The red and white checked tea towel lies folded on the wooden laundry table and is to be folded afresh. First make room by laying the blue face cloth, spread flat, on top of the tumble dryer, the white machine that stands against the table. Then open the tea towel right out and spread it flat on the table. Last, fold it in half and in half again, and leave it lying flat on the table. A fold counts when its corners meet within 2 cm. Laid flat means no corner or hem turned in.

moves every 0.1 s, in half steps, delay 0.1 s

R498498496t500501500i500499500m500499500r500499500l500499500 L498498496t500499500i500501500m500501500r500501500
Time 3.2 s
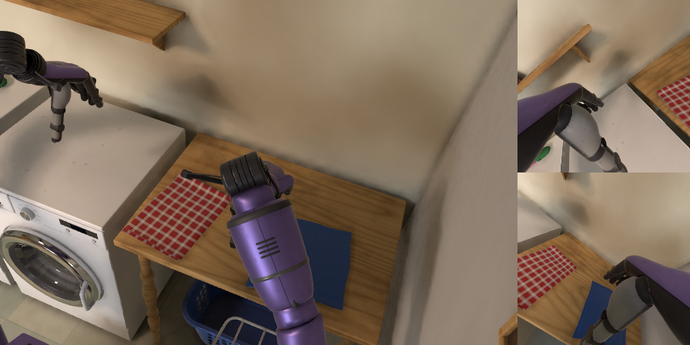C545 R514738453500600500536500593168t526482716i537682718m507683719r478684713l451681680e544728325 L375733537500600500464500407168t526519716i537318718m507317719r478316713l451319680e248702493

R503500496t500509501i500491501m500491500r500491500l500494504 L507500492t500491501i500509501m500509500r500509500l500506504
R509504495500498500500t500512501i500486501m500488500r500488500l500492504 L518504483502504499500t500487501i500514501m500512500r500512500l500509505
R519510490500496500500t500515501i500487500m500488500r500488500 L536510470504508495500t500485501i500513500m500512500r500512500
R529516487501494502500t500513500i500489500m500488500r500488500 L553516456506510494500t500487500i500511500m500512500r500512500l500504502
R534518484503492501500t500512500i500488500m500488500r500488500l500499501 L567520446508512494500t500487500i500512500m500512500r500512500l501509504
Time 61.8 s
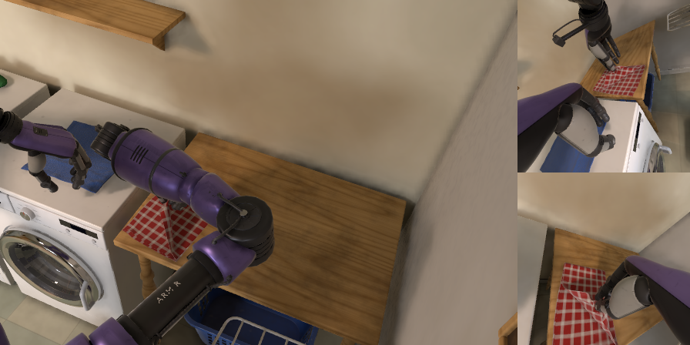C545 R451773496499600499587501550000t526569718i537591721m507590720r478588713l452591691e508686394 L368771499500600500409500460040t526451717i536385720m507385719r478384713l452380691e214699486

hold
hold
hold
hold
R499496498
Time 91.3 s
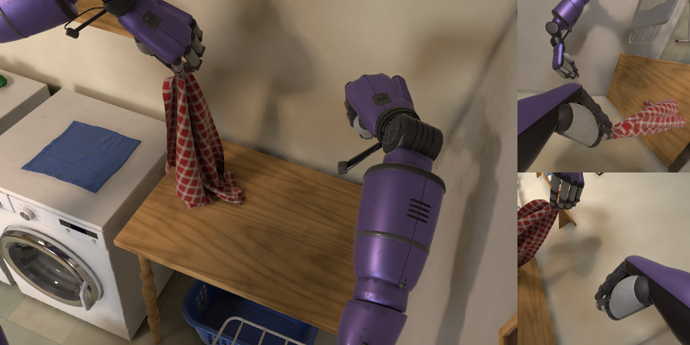C545 R582676483521582553471453583000t526575715i538591720m507589718r478592713l452596691e545682313 L458676530521582553413490549000t527434719i536409721m506410720r478412712l452408691e314651466

R497500499t500499499i500499499m500501500r500501500
R492510502498498501500t500488501i501510501m500507500r499510501l499510501 L494500492
R484524508494498501500t500471502i502531504m499527501r499526501l497523501 L489502488498500501500
R473542517490498503500t500463502i500532501m500533501r500533501l500531500 L483508482494500501500
R463558524486498503500i498520500m500522500r501522499 L478510475492500502500
R458570527484498504500t500488500i498510498m500513500r501511499l502513499 L474514473493500504500
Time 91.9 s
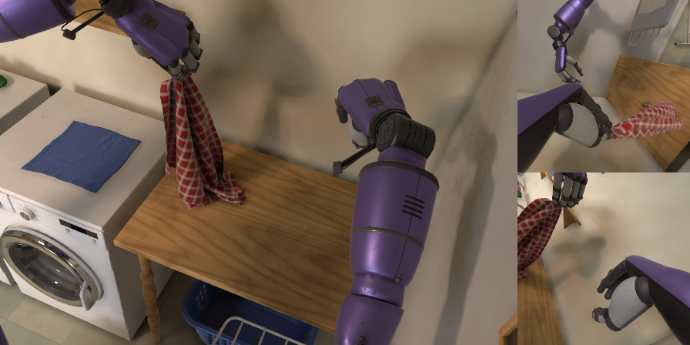C545 R578684486518585549470457585053t525541717i539622721m507619719r477623714l450624692e545683315 L456678527520584551413491549000t526434719i536409721m506410720r478412712l452408691e312651468

R456574528484496504500i499505499l501505499e492498566 L474512473491500505500
R458576527484496504500 L473512471488500504500
R459572529484496504500t501501500i500500499 L473514471488500504500
R456576528482496505500 L473516474489502506500e508520502
R454576529484496504500 L474516473489502506500
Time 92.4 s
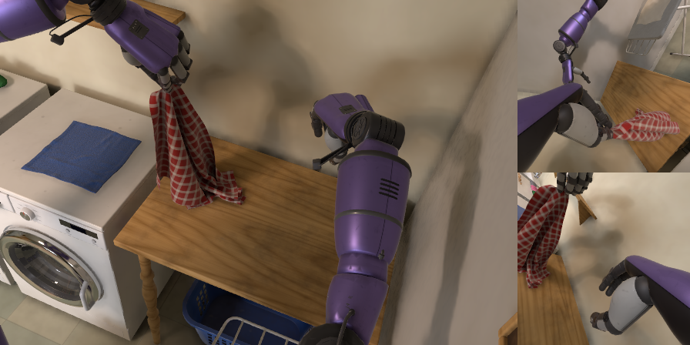C545 R566706494512593535468471590066t526535717i537628720m507627719r478629713l452632691e544684325 L449682520518587545413492549000t526434719i536409721m506410720r478412712l452408691e303652472

R456574528484496504500t500501501e482508577 L475518470489500506500
R456572528486496503500e480504578 L474524468489500506500
R451572531488496502500 L474530468490500503500
R450572529488498502500 L474536468490500503500
R449570527490498503500 L475540466489500506500e499532514
